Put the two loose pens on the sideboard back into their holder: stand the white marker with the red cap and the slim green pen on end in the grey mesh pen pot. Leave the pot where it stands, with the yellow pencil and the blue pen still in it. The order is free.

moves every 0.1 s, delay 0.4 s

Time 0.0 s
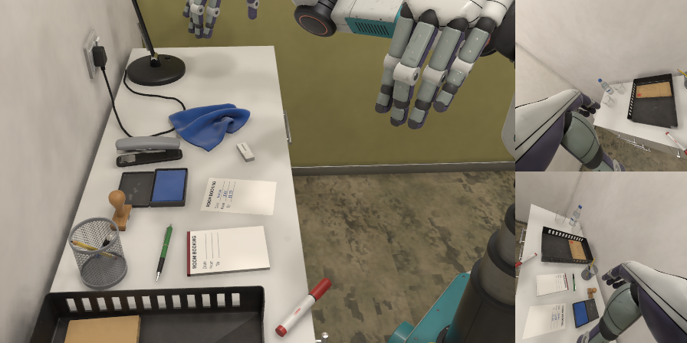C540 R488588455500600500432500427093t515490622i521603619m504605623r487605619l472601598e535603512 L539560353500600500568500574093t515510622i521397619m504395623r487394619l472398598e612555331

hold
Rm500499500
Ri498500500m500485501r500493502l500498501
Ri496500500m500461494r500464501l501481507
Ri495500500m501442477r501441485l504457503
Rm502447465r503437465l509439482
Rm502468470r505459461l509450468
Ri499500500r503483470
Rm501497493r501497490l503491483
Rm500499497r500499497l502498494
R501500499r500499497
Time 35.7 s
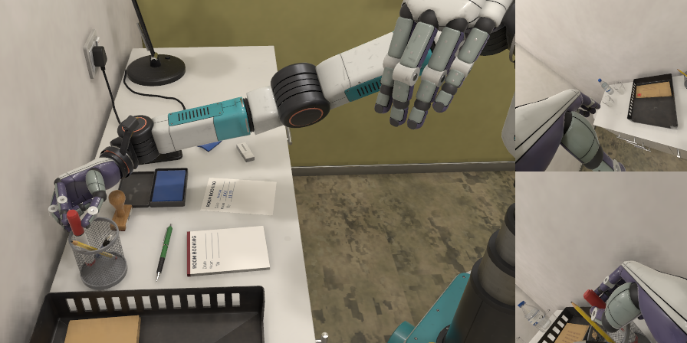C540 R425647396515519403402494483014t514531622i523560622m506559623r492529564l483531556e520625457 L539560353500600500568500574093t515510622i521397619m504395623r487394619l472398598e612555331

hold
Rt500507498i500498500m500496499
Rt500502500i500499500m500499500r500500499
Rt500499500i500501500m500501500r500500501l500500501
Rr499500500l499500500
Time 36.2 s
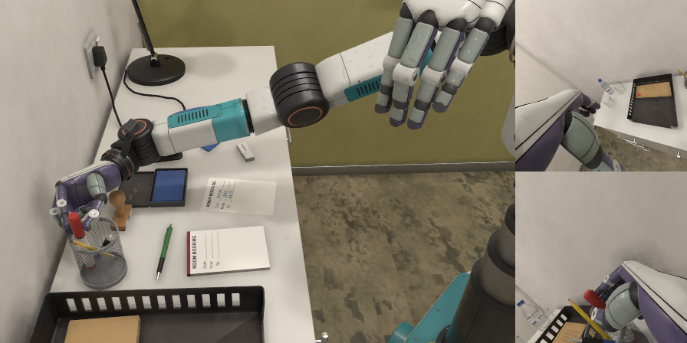C540 R425648396515519403402494483014t514531622i523560622m506559623r492529564l483531556e519624456 L539560353500600500568500574093t515510622i521397619m504395623r487394619l472398598e612555331

Rt500499499i500503500m500501499r500500499l500500499
Rt500499500i500502500r500500499l501500500
Rt500497500i500505500m500503500l501500500
Rt500494500i500509500m500508500r500500503l500499504
Rt501495500m500510500l500499507
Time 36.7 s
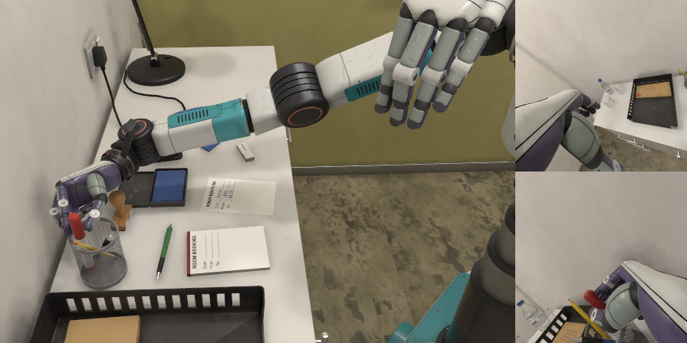C540 R425649396515519403402494483017t514529623i523562623m506560623r492529565l482531556e519624456 L539560353500600500568500574093t515510622i521397619m504395623r487394619l472398598e612555331

Ri501505500r499501509l500500506
Rt501499500i501501500r499501506l500501509
hold
Rr500501503l500501504
R500497500r500501503l500501502
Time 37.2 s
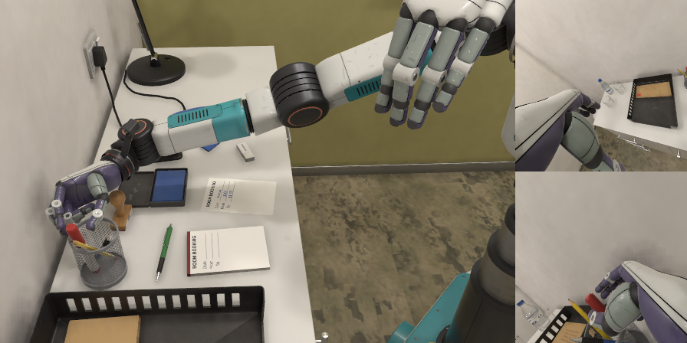C540 R425649396515519403402494483029t514524622i523570623m506567623r492529566l483530559e519624456 L539560353500600500568500574093t515510622i521397619m504395623r487394619l472398598e612555331

R500493500r500501503l500501502
R500487501r500501503l500501502
R501481501t500501500l500501502
R502476501l500500503
R503472500e503502521
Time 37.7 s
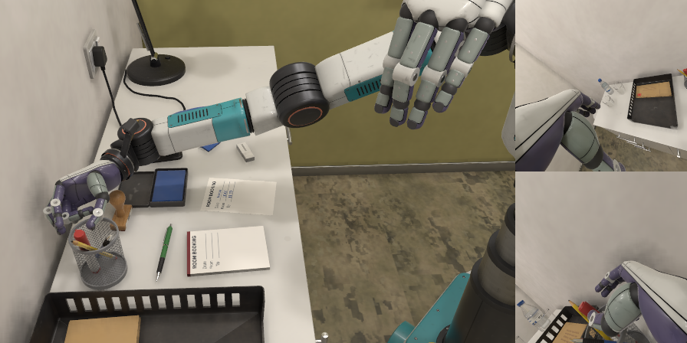C540 R425648396515519403402494483033t515523622i524571623m506571623r492530575l482532567e519624456 L539560353500600500568500574093t515510622i521397619m504395623r487394619l472398598e612555331

R504474501e502499520
R505480501e502500515
R504486501e502500510
R502491501e501500507
Re501499503
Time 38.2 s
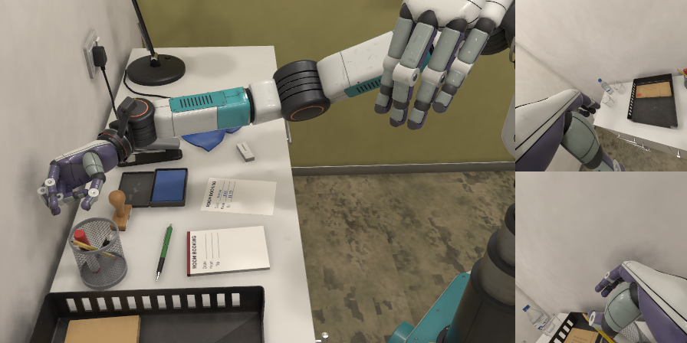C540 R426636396515519403402494483032t515524622i524571623m506571623r492531578l482532570e521626464 L539560353500600500568500574093t515510622i521397619m504395623r487394619l472398598e612555331

R501498500
hold
hold
hold
Rt500496501i499505501m500497499
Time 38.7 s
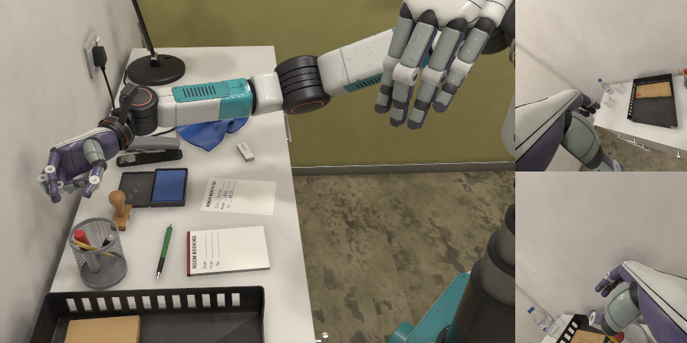C540 R427631397515519403402494483032t515524622i524571623m506571623r492531578l482532570e522626470 L539560353500600500568500574093t515510622i521397619m504395623r487394619l472398598e612555331

Rt500486502i498516500m499488495
Rt500477501i495525497m499474482
Rt500471499i495526495m499470470
Rt500478498i494518495m502478471
Rt500486498m501490484
Rm500497493
Ri499501500m500499496
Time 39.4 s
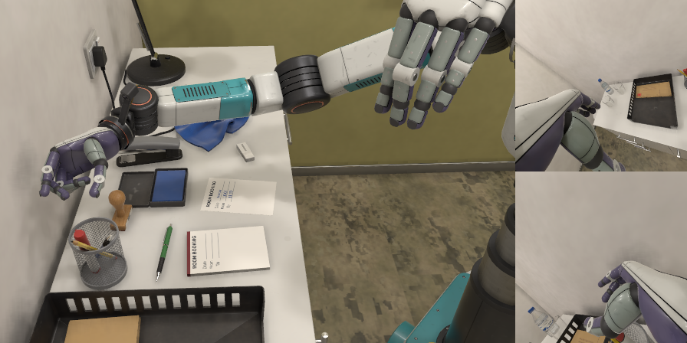C540 R427631397515519403402494483048t515508624i521590622m504553613r492531578l482532570e522626470 L539560353500600500568500574093t515510622i521397619m504395623r487394619l472398598e612555331

hold
Rt500506500i500495502
R501499501t500503500i500498501
R503499501502500500500t500501500i500499500
R505498501504501500500t500501500i500499500
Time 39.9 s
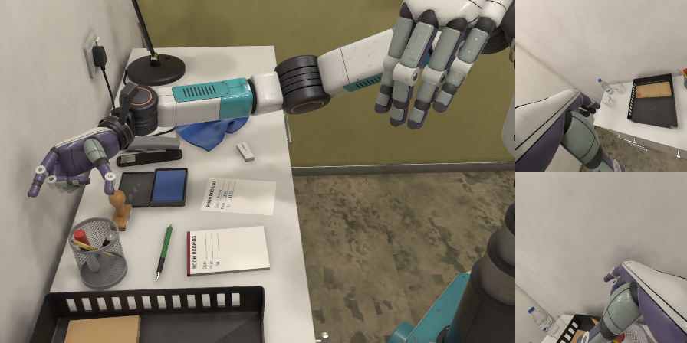C540 R427631397515519403402494483065t515490622i516603618m506537588r492531578l482532570e522626470 L539560353500600500568500574093t515510622i521397619m504395623r487394619l472398598e612555331

R507497501506502500500t500505501i500497501m500499499r500500499
R511497501509501501500t500501500i499500500m500499500
R513497502511501501500t500503500i500499500
R516498501514502500500t500503500i500497501
R518498501516503500500t500503500
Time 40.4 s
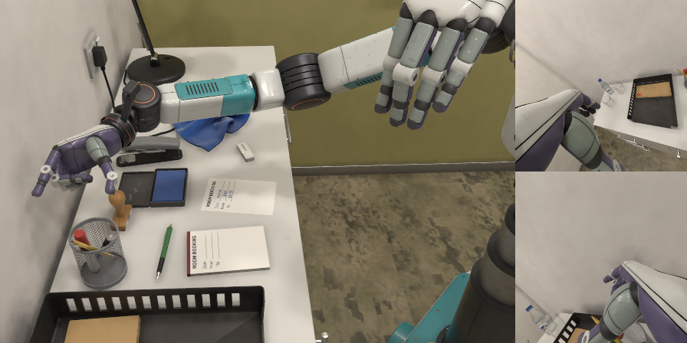C540 R429630397514523404401495484060t515493622i516600620m506537587r492531578l482532570e523626472 L539560353500600500568500574093t515510622i521397619m504395623r487394619l472398598e612555331

R520499501517503501500t500504500i500494502
R521501502517502500500i500498501
R520502502517502500500t500503500i500496501
R519504502518503500500t500504500i500496500
R518506502518503500500i500495499
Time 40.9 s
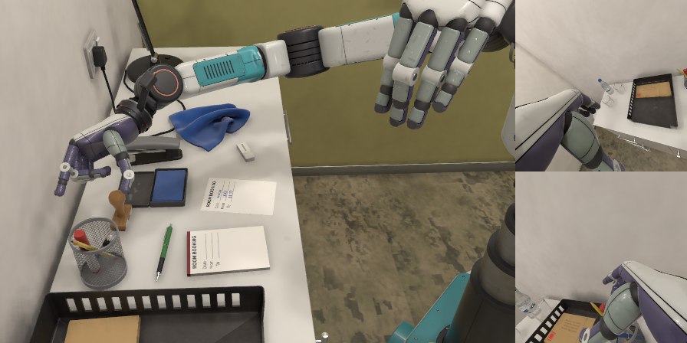C540 R437631398510547412401497487053t515498622i515597621m506536587r492531578l482532570e524617488 L539560353500600500568500574093t515510622i521397619m504395623r487394619l472398598e612555331

R517507502518503501500t500504499i500496497
R516509501518503501500t500503497i500495492
R515510501517503500500t500504494i500495492
R514512500518502500500t500504493i500496493
R512514500518502501500t500505492i500496493
